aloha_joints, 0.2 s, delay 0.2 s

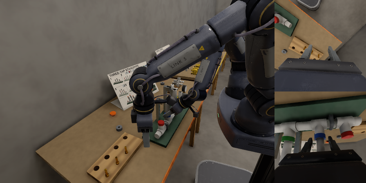R joints -60 68 -14 107 -93 38 148, 444 73 108, 69 -12 -72, 18 98 0, 55. L joints 19 22 -6 92 -18 59 5, 440 421 241, 0 0 -100, -36 93 0, 55. Torso joints 594. Base. Camera 281 785 628, 39 -80 -45, -91 -40 -9
[0.326, 0.384, -0.110, 1.602, -0.321, 1.028, 0.091, 0.50, -1.044, 1.179, -0.237, 1.876, -1.621, 0.660, 2.589, 0.50, 0.594, 0.000, 0.000, 0.000]

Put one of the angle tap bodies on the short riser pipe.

[0.326, 0.383, -0.110, 1.603, -0.321, 1.028, 0.091, 0.50, -1.084, 1.125, -0.209, 1.919, -1.560, 0.694, 2.557, 0.40, 0.594, 0.000, 0.000, 0.000]
